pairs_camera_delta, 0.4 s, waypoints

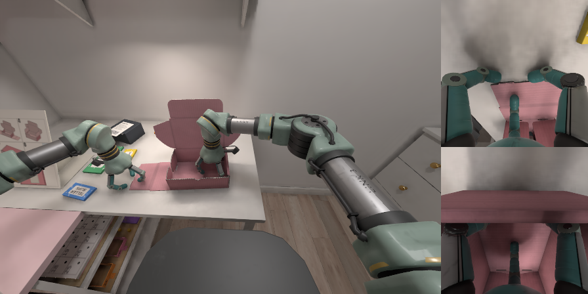R -31 103 637, -1 75 66, -45 59 -67, 73, tips 0 -45 146, 38 22 147, -38 22 147. L -361 141 616, 14 75 64, -42 -54 73, 49, tips 0 32 133, 28 -16 133, -28 -16 133. Base. Camera 518, 0 -75 -66

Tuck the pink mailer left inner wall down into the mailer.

R: position x=+1 y=+7 z=+6 rotation rx=+0.4 ry=+0.5 rz=-0.2 grip=+3 thumb thumb_x=+0 thumb_y=+1 thumb_z=+1 index index_x=+1 index_y=+2 index_z=+1 middle middle_x=-4 middle_y=+0 middle_z=+1 | L: position x=+14 y=+3 z=+3 rotation rx=-0.1 ry=+0.0 rz=+0.0 grip=+1 thumb thumb_x=+0 thumb_y=+0 thumb_z=+0 index index_x=+0 index_y=+0 index_z=+0 middle middle_x=+0 middle_y=+0 middle_z=+0 | base forward=+0 left=+0 turn_left=+0.0
